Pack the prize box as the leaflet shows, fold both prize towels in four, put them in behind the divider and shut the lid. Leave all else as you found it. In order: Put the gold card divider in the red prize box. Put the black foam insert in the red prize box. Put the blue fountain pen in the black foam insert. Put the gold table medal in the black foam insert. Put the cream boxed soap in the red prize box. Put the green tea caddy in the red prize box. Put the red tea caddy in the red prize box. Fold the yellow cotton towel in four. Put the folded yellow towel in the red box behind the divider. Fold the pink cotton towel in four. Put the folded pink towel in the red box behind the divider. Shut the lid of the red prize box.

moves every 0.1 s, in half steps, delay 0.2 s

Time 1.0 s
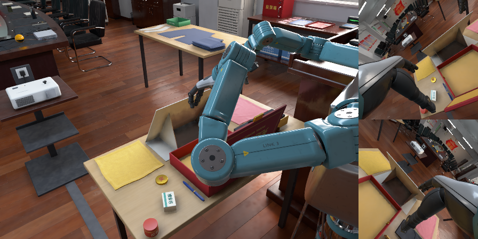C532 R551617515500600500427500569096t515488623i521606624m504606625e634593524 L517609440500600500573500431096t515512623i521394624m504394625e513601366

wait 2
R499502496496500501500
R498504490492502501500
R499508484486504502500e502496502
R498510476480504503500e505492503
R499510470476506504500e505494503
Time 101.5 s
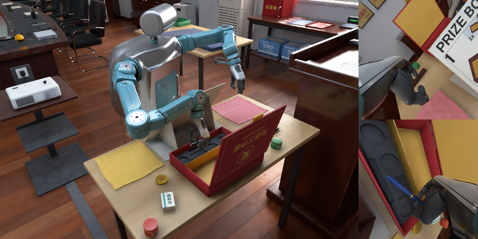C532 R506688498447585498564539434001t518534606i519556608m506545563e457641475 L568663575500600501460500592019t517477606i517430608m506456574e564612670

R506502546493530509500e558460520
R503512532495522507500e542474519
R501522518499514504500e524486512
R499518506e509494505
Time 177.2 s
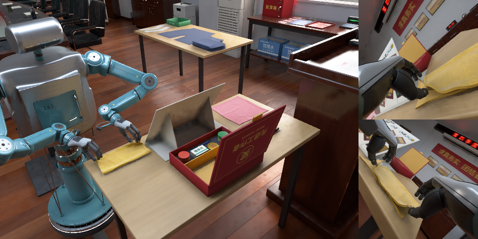C532 R390701498551582474574443463035t515522625i521572625m504572625e318656456 L431701528547582467432557546035t515479624i521428625m504429625e448654596

hold
hold
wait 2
L500500498e489512520
Le480524538
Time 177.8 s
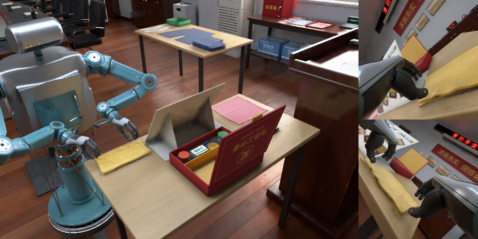C532 R390700498551582474574443463035t515522625i521572625m504572625e317656455 L430699529547582467432558546035t515479624i521428625m504429625e448655597

Le475526545
Le475526541
Le472524539
Le470526540
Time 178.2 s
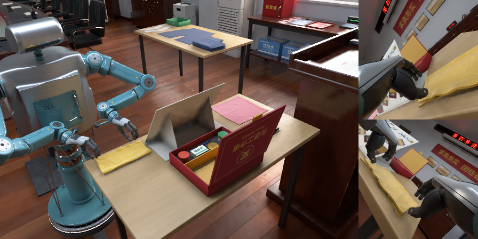C532 R390700498551582474574443463035t515522625i521572625m504572625e317656455 L430699529547582468432557546035t515479624i521428625m504429625e443660605

Le468524538
Le466524536
Le461524535
Le459526535
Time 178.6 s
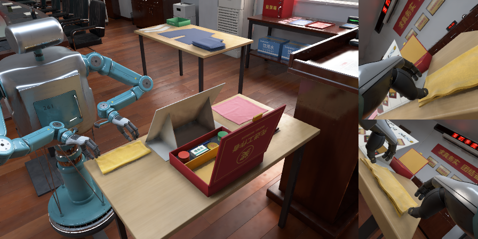C532 R390700498551582474574443463035t515522625i521572625m504572625e317656455 L430699529547582468432557546035t515479624i521428625m504429625e436665613

Le457526534
Le453526533
Le447524532
R495498497 L498500498500502500500t500497500i500503500m500502500e452520529
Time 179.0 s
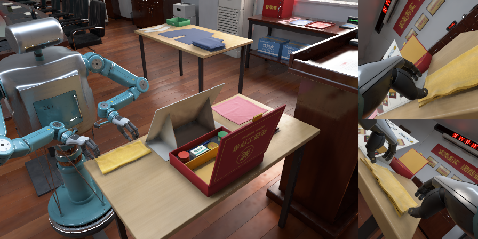C532 R390700498551582474574443463035t515522625i521572625m504572625e317656455 L430699529547582467432557546035t515479624i521428625m504429625e427671620

R483488483503498508500 L498498488504514501500t500495500m500501500e485502517
R469476463507496515500 L498496474509526505500t501484497i499510498m500505499
R453466441510494523500e437424440 L495494460511540506500t500497499i500502499m500501500
R441460429511492529500e416400435 L494492452514548508500t500504501i500498501
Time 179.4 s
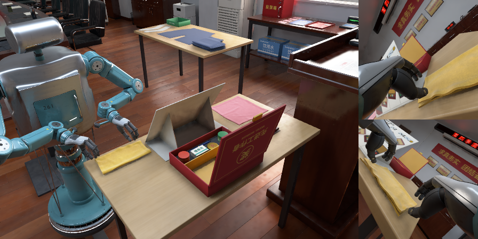C532 R387699496548584476576446463035t515522625i521572625m504572625e313651451 L430699527544583466435556552029t515475624i521431625m504430625e424672624

R436454424514490532500e397388445 L493492450514552510500
R436454424514490532500e388386461 L491492449516552509500i500498501
R436454424514492532500e387386479 L491492449516554507500
R436456426514492532500e390392497 L489492451516554507500
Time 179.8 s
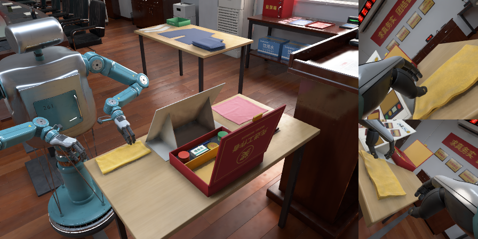C532 R374691481531594486587466465035t515522625i521572625m504572625e293629440 L428698517527589463454546576029t515475625i521431626m504431625e435662620

R439458427513492530500e398404511 L486492454516554507500
R443460431511492529500 L482492456517554505500
R456468445510494523500e436450519 L477492459517554503500
R469476463509496517500e456478514 L471492464516554501500
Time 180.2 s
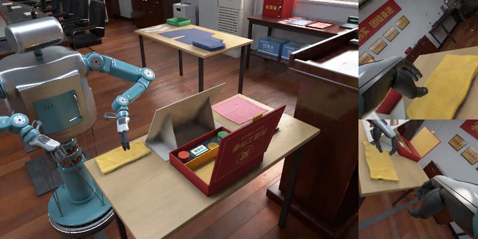C532 R360682466510599496594489468035t515522625i521572625m504572625e271609441 L424697507509594467486535593030t515476625i521431626m504431625e445653612

R483490483 L466492469518554499500
R493496495 L461492474518552497500
L453494478517552495500
L450494480515554495500
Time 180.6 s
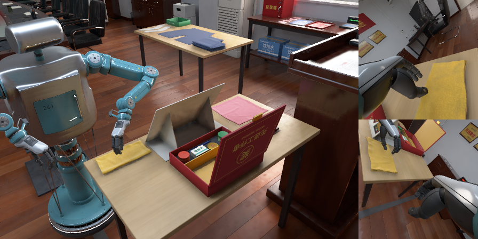C532 R355677460501600501596500470035t515522625i521572625m504572625e265606443 L418695500499597477523522595030t515476625i521431626m504431625e451647600

L448494483515554493500
L447494485517554493500
L447496485517552493500
L451502486515548493500
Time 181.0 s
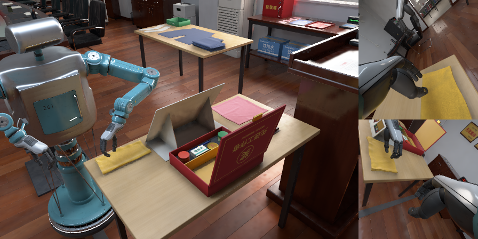C532 R354677460500600501596500470035t515522625i521572625m504572625e265606443 L407694497497599489558510581030t515476625i521431626m504431625e452645584

L462518490511536494500
L477528494506522497500
L489520498502510500500
hold
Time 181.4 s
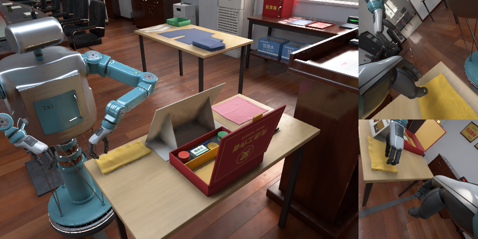C532 R354678460500600501595500470035t515522625i521572625m504572625e265606443 L398696495500600500580500560030t515476625i521431626m504431625e450646571

hold
L502504500
L508516501500500500500
L514528500500502500500
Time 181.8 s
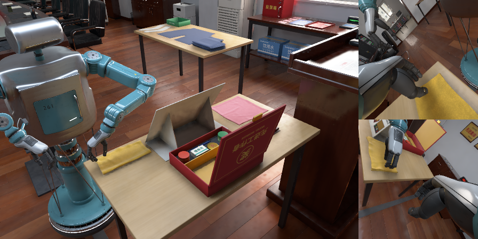C532 R354677460500600501596500470035t515522625i521572625m504572625e265606443 L397698494500600500582500558030t515476625i521431626m504431625e449647570

L514534500500504500500
L510536498
L506532499
L502524500
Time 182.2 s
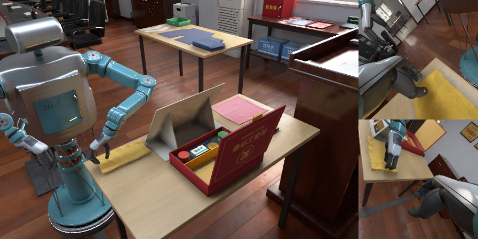C532 R354678460500600501595500470035t515522625i521572625m504572625e265606443 L400704494500600500583500556030t515476625i521431626m504431625e448650571

L500514500
L500506500
hold
Lm500500501
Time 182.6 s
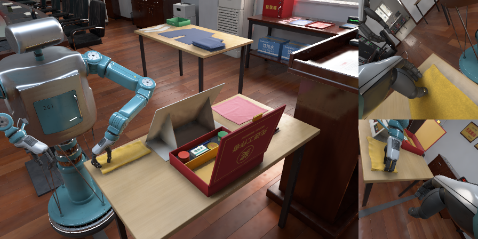C532 R354677460500600501595500470035t515522625i521572625m504572625e265606443 L400708494500600500583500556030t515476625i521431626m504431625e448651571

hold
Lt500493500i500506500m500504501
L500504500t500494500m500505500
Lt500494500i500506500m500506500
Lt500494500i500506500m500506500
L500504502t500494500i500506500m500505500
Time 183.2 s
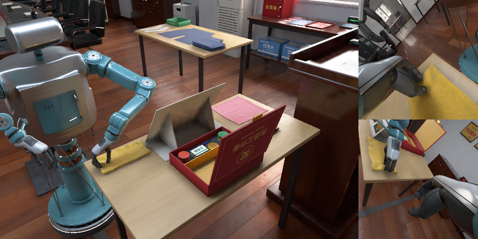C532 R354677460500600501595500470035t515522625i521572625m504572625e265606443 L400708494500600500583500556020t515471625i521436626m504436625e448651571

Lt500493500i500507500m500506500
L500506502t500493499i500507499m500506499
Lt500492499i500507499m500505500
Lt500492499i500507499m500505500
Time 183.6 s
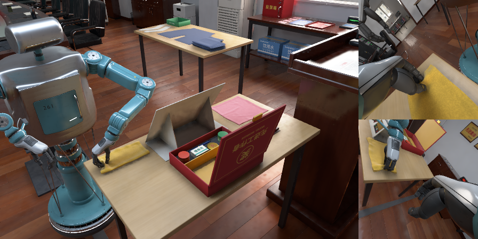C532 R354677460500600501595500470035t515522625i521572625m504572625e265606443 L400708494500600500583500556008t515466625i521443626m504443625e448651571

Lt500497499i500507499m500505500
Li500503499m500506499
Lm500507499
L502504502t500494499i500503499m500502499
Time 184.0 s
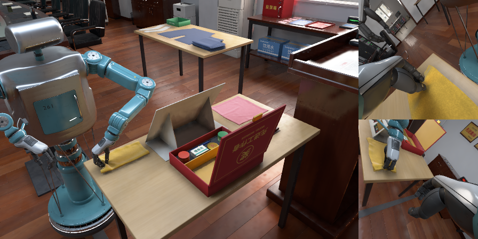C532 R354678460500600501595500470035t515522625i521572625m504572625e265606443 L400708494500600500583500556005t515466626i521446626m504446626e448651571

Lt502481494i499512496m500505497
Lt504468486i498520491m501509494
Lt505460479i497526486m501513492
hold
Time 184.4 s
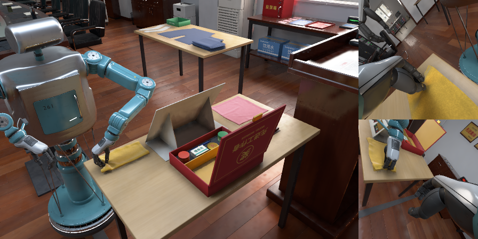C532 R354678460500600501595500470035t515522625i521572625m504572625e265606443 L400708494500600500583500556001t515464625i521448626m504448625e448651571

L502504500
Lm503510495
hold
hold
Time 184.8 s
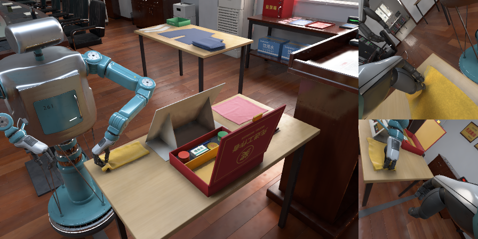C532 R354677460500600501595500470035t515522625i521572625m504572625e265606443 L400708494500600500583500556000t515463625i521448626m503450624e448651571

Lm501511494
L502502502
L514488510503500495500
L528470520505500493500i497525487
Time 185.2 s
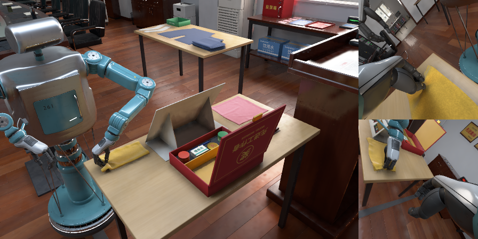C532 R354677460500600501595500470035t515522625i521572625m504572625e265606443 L400708494500600500583500556000t516463625i521448626m507450624e448651571

L539454526507500491500
L542446529507500491500
L544442529507500491500t504461480
L546444529508500488500
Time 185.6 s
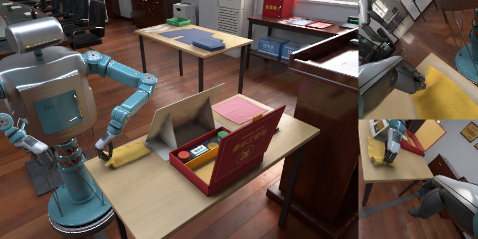C532 R354677460500600501596500470035t515522625i521572625m504572625e265606443 L408700499506600504583493556000t516463625i522449626m507450624e451645575

L548452530508500488500
L552466534510500488500
L553492536510500488500
L553518536510500488500
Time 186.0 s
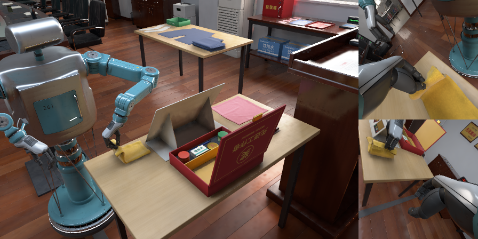C532 R354677460500600501595500470035t515522625i521572625m504572625e265606443 L418690506514599509581483555000t516464625i522449626m507450624e454638580

L548536532508502488500
L544544529506502489500
L544546529506500489500e501500518
L542544529508498488500
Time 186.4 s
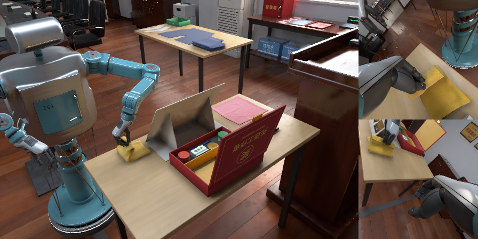C532 R354678460500600501595500470035t515522625i521572625m504572625e265606443 L429695513522596515580474554000t516464625i522449625m507450624e455638586

L537538524507500491500
L530532519505500493500
L516518511503500495500
L507506505
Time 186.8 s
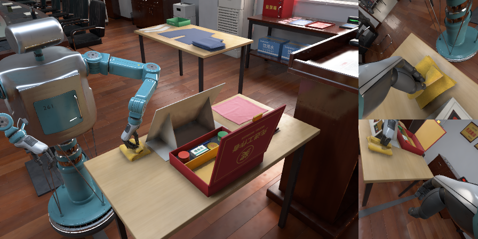C532 R354677460500600501596500470035t515522625i521572625m504572625e265607443 L437704519528594519578466553000t516464625i522449625m507450624e455638589

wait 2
L500502500
Lt503466483i497519489m498508495
Lt501486494i499500498m498494500
Lt499512499i500477501m499482501
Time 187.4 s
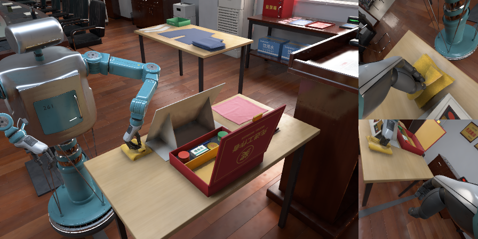C532 R354677460500600501595500470035t515522625i521572625m504572625e265607443 L437704519529594520578465553000t516464625i522449625m507450624e455639589

Lt499523500i499477500m499477501
Lt500526500i499474499m499478501
Lt500515500i499478499m498477501
Lt500504500i499482499m498481500
